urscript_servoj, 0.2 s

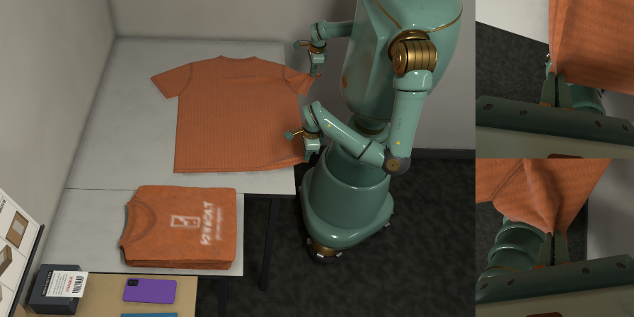R joints -21 26 -14 137 65 -131 76, 207 -242 42, 0 0 -100, 1 -100 0, 3. L joints 3 31 -27 122 75 -130 86, 298 221 34, 0 -1 -100, 1 -100 1, 3. Torso joints 395. Base. Camera 617 1281 1255, -4 -65 -76, -100 4 2
servoj([-0.3687, 0.4549, -0.2365, 2.3933, 1.1294, -2.2853, 1.3231]) # right
rq_move(247) # right
servoj([0.0540, 0.5401, -0.4786, 2.1310, 1.3038, -2.2705, 1.5068]) # left
rq_move(248) # left
set_torso([0.395])
set_base([0.000, 0.000, 0.0000])

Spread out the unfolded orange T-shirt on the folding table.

servoj([-0.3108, 0.4413, -0.2268, 2.4059, 1.2108, -2.3884, 1.3916]) # right
rq_move(255) # right
servoj([0.0814, 0.5390, -0.4883, 2.1307, 1.3466, -2.3219, 1.5513]) # left
rq_move(253) # left
